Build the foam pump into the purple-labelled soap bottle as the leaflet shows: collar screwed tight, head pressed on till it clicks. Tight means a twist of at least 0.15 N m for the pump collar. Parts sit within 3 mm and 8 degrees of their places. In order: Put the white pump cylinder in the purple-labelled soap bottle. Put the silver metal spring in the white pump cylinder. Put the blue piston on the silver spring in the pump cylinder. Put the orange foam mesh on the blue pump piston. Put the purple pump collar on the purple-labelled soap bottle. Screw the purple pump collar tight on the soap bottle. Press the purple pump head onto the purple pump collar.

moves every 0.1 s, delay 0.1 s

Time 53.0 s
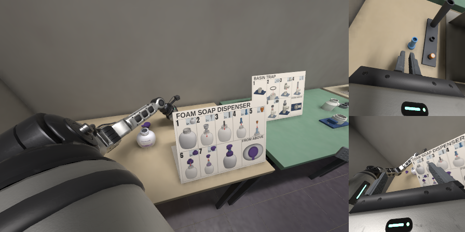C539 R559537268435507576571541557110e585594188 L515622385570568521528500404012e436584314 E543540

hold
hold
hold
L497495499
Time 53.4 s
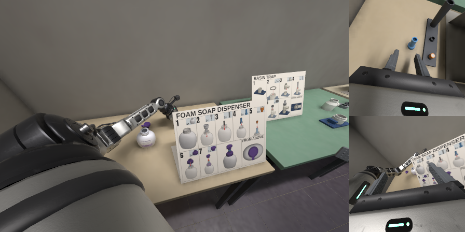C539 R559537268435507576571541557110e585594188 L515622385570568521528500404042e436584314 E543540

L493485498
L493479497500501500500
L495480497500503499500
L502485497500506499500
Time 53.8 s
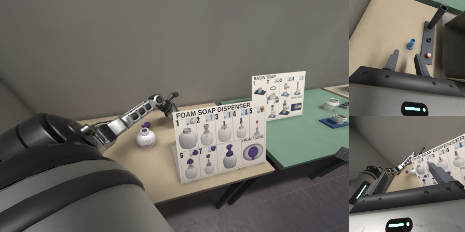C539 R559537268435507576571541557110e585594188 L513615384571568519526500404042e433581314 E543540

L511489498500509500500
L514494499500509500500
L510498500500506499500
L504500500
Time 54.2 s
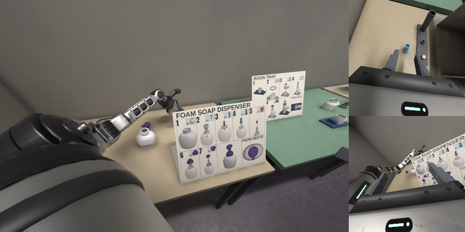C539 R559537268435507576571541557110e584594188 L516612383573567512516500401042e436580317 E543540

hold
L501501500
hold
hold
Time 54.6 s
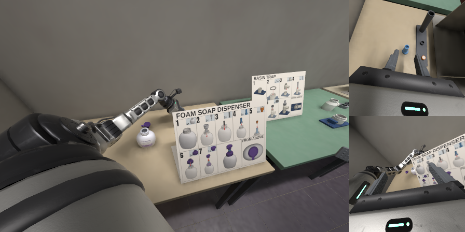C539 R559537268435507576571541557110e585594188 L517612384574567511515500401042e437580317 E543540

hold
L507505501
L514511502500501501500
L517514502
L517514503
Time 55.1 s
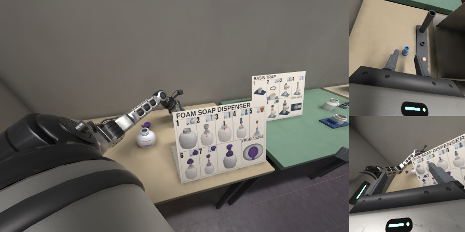C539 R559537268435507576571541557110e585594188 L521615384573567510514500401042e442581318 E543540

L515515503
L514513502
L510509501
L506505501
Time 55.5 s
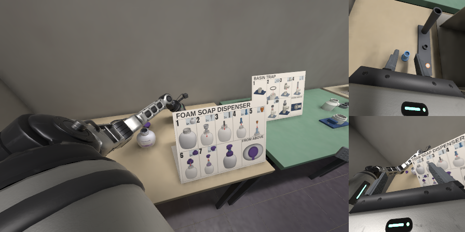C539 R559537268435507576571541557110e585594188 L527621385573567510514500401042e448583319 E543540

L503503500
L501501500
hold
L499500500500500500470
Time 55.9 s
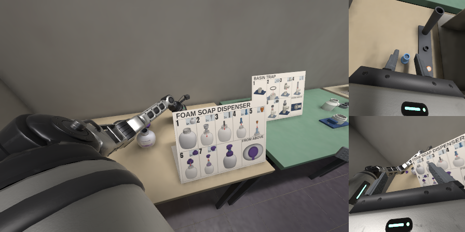C539 R559537268435507576571541557110e585594188 L529622385573567510514500401042e449583319 E543540

hold
hold
hold
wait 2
L500490500
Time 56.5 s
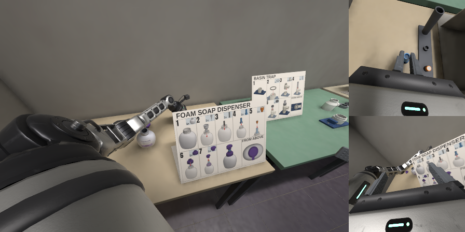C539 R559537268435507576571541557110e585594188 L528622385573567510514500401016e449583319 E543540

L498480498500499500500
L489472489500498500500e474494498
L479471479500497499500
L470475470500497499500
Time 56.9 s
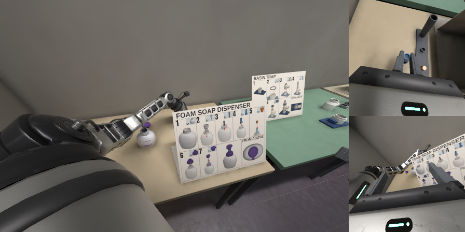C539 R559538268435507576571541557110e584594187 L526615383573568512516500401016e444582319 E543540

L464482465500497499500
L462486463500497499500
L461486462499497500500
L461486462499497500500
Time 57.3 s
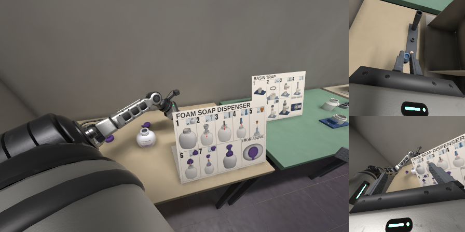C539 R559538268435507576571541558110e584594187 L512606369573567516521501402016e422579309 E543540

L461487463500498500500
L461487463500497500500
L460486463499496500500
L461486462499495501500
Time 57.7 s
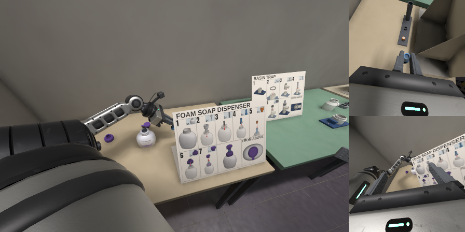C539 R559538268435507576571541558110e584594187 L496600353572567519525501403016e405575292 E543540

L461487462500495501500
L462488465500494501500
L463490470499494500500e501505441
L468495481500495500500e509510455
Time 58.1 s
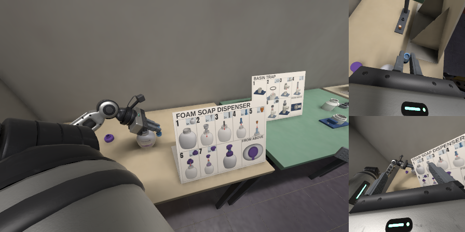C539 R559538268435507576571541558110e584594188 L480594337570567525533501406016e399575267 E543540

L475499493500496500500e509508473
L484501500
L492502503
hold
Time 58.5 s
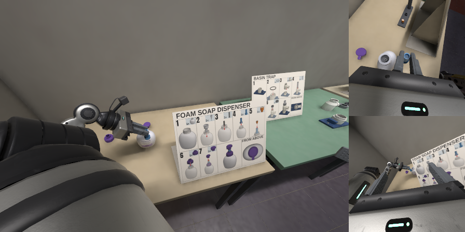C539 R559538268435507576571541557110e585594188 L469592332568567529538500408016e402578254 E543540

L499500501
hold
hold
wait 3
L496500509
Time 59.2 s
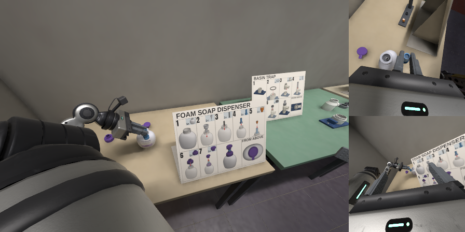C539 R559538268435507576571541557110e585594188 L468592332568567529538500408016e402578254 E543540

L493500517
L491501522
L491501523
L492503522500499500500
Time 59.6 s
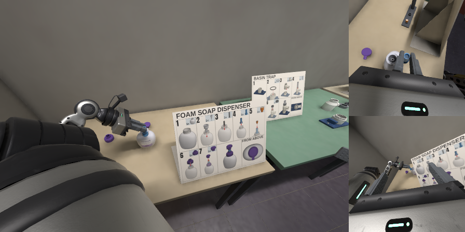C539 R559538268435507576571541557110e585594187 L465593339568567528538500408016e401578261 E543540

L493505519
L495507512
L498508504
L500509500
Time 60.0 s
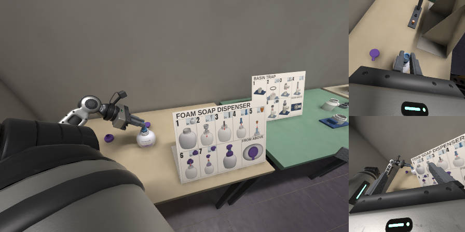C539 R559538268435507576571541557110e585594187 L463595346568567529539500408016e401578265 E543540

L500508500
L500507500
L500507500
hold
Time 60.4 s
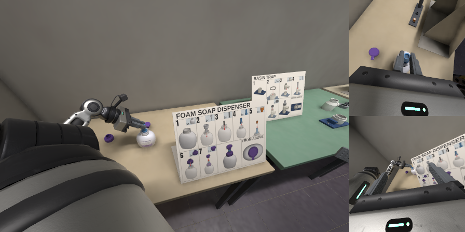C539 R559538268435507576571541557110e585594187 L463598346568567529539500408016e401579264 E543540

hold
hold
L500501500499500500518
hold
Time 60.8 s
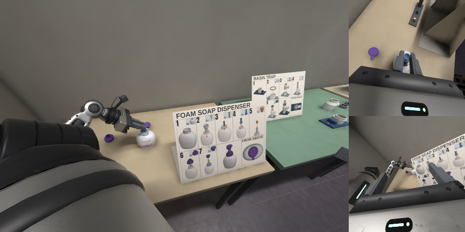C539 R559538268435507576571541557110e585594188 L463599346568567529539500408016e401579264 E543540

hold
hold
L499498500
L496491498
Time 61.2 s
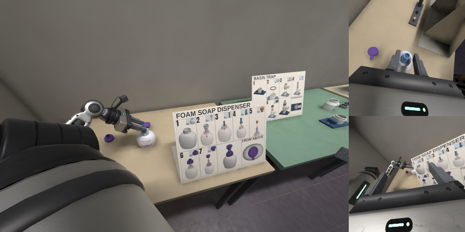C539 R559538268435507576571541557110e585594188 L462599346568567529539499408034e401579264 E543540

L493482497
L493476497500503500500
L497475500501506500504
L510484509501512498500
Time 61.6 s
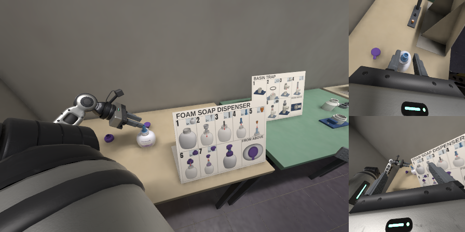C539 R559538268435507576571541557110e585594188 L460591345569567527537500407034e400577265 E543540

L525494519501517497500
L537505526500520496500
L544513529500521497500
L544518528500520498500
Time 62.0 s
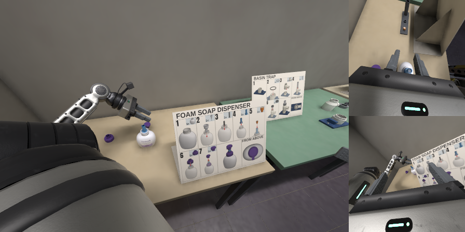C539 R559538268435507576571541557110e585594187 L472590354577564508511499401038e400574282 E543540

L541520525501518499504
L536519521501516500500
L531517517501514501497
L528516515501512501500
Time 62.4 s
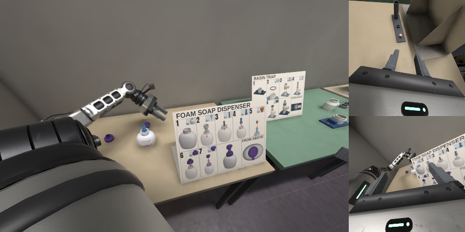C539 R559538268435507576571541557110e585594187 L488598364576563488485499401040e409568306 E543540

L528517514500511501500
L531519514500512501500
L535520514501514500500
L537521511501514500500
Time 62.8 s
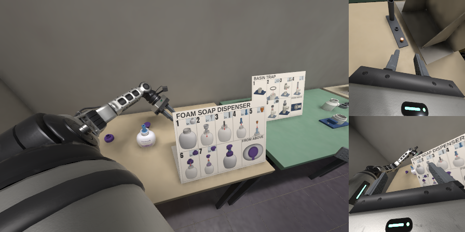C539 R559538268435507576571541557110e585594187 L501606370572564474467499406039e425570319 E543540

L536521507501512501500
L529518502501509501500
L520514499501506500500
L511510498
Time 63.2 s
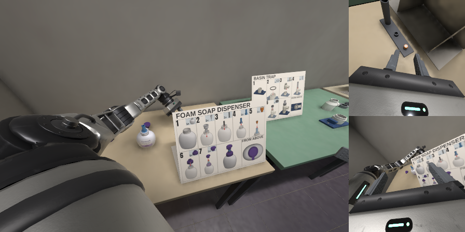C539 R559538268435507576571541557110e584594187 L514614372567565462451499413039e447572327 E543540

L506506498
L503502499500500500500
hold
L500500500
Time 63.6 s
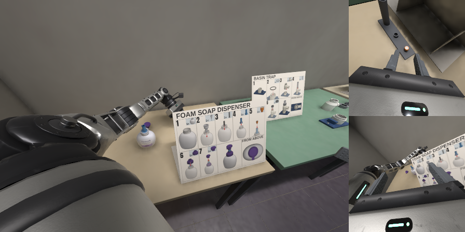C539 R559538268435507576571541557110e585594188 L517616372566565462450500413039e451572327 E543540

hold
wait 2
L505505497
L511510493
L514514490
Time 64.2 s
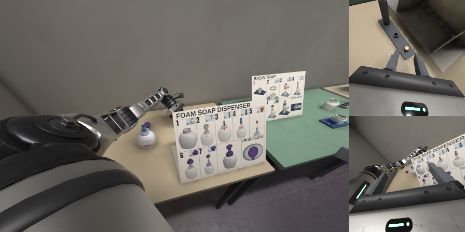C539 R559538268435507576571541557110e585594188 L517617371566565462450500413039e452573327 E543540

L515514490
L514514491
L512512493
L508509495
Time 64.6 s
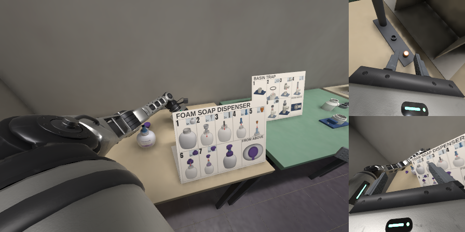C539 R559538268435507576571541557110e585594188 L524624367566565462450500413039e455576325 E543540

L505505497
L503502499
hold
hold
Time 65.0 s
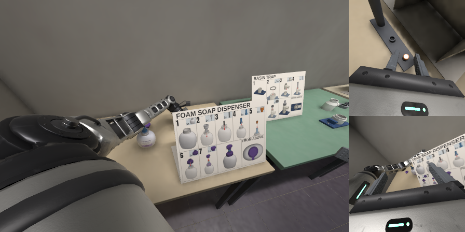C539 R559538268435507576571541557110e585594188 L526626366566565462450500413039e456577325 E543540

L500500500500500500472
hold
hold
hold
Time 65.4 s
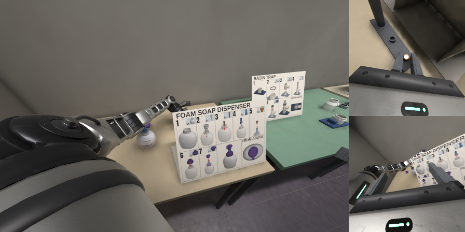C539 R559538268435507576571541557110e585594188 L526626366566565462450500413014e456577325 E543540

hold
hold
L499490500
L498478499500499500500
L492466497500496500500
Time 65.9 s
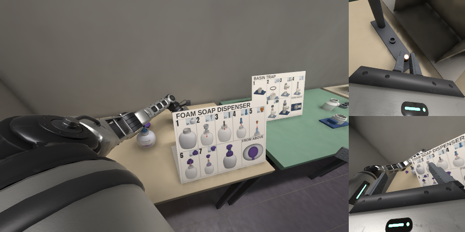C539 R559538268435507576571541557110e584594187 L526623366566565462450500413014e455577325 E543540

L485459492500492500500
L473460485499488499500
L464468479499486499500e433490480
L463477478499486499500
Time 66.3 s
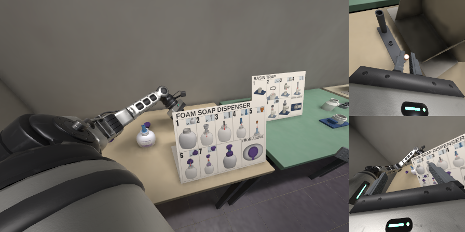C539 R559538268435507576571541558110e584594187 L518607361571565472463500407014e438576321 E543540

L467483479499487499500
L471488481499488499500
L472490481500489500500
L472490480500488500500e470503462
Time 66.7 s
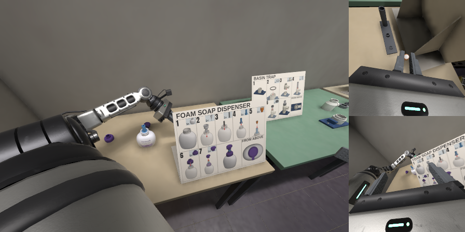C539 R559538268435507576571541558110e584594187 L504600352576564486482500402014e413568311 E543540

L469490477499486500500e477516451
L463489473499483500500e478518439
L457487469500480501500
L455487468500479501500
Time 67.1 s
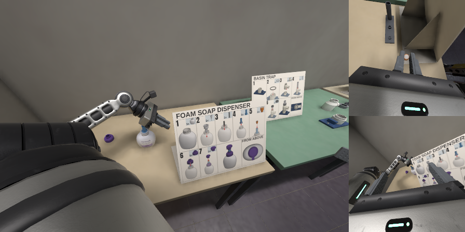C539 R559538268435507576571541558110e584594187 L490594341577564504505500400014e402572290 E543540

L455487470499479501500
L461492481499483500500e504508439
L469497493499488500500e512513461
L481501501499494500500e510511482
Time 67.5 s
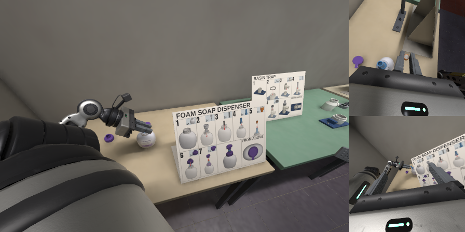C539 R559537268435507576571541558110e585594188 L471589331572564526534500406014e400576256 E543540

L491502503
L496502503500499500500
hold
hold
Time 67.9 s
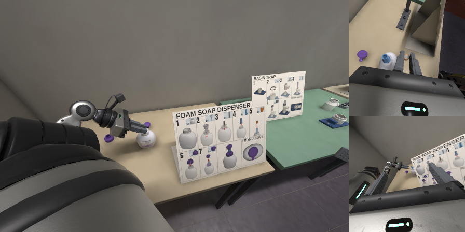C539 R559538268435507576571541557110e584594187 L468589332571565527536500407014e401577255 E543540

hold
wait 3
L497500508
L494500515
L492500520
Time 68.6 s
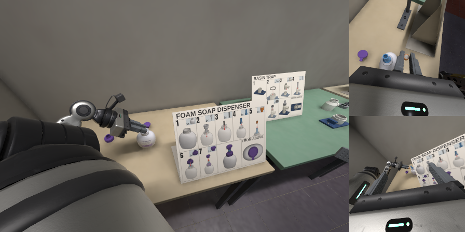C539 R559538268435507576571541557110e584594188 L468589333571564528536500407014e401578256 E543540

L492501521
L492501521
L492503520
L494505514
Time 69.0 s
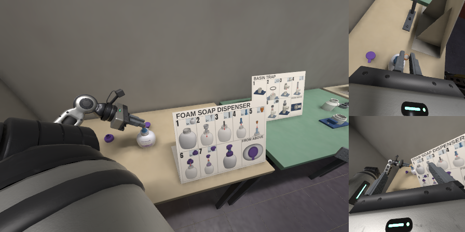C539 R559538268435507576571541557110e584594187 L464590342571564527536500407014e400577263 E543540

L497507507
L499508502
L500507500
L500506500
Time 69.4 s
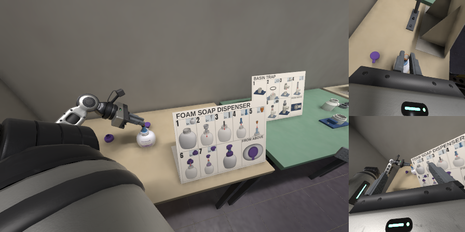C539 R559538268435507576571541557110e584594187 L463592346571564527536500407014e400578265 E543540

L500505500
L500503500
hold
hold
